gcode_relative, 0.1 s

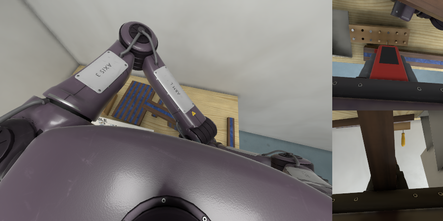R 355 13 111, 25 97 1, -97 25 0, 22. L 200 -46 205, 1 0 -100, 3 -100 0, 42. Base. Camera 114 14 790, 42 11 -90, 25 -97 0

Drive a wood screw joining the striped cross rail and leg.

T1 G91 G1 X0.0 Y0.0 Z0.0 A0.0 B0.0 C0.0 S0.0
T2 G91 G1 X-0.2 Y0.0 Z-1.1 A0.0 B0.0 C0.0 S31.8
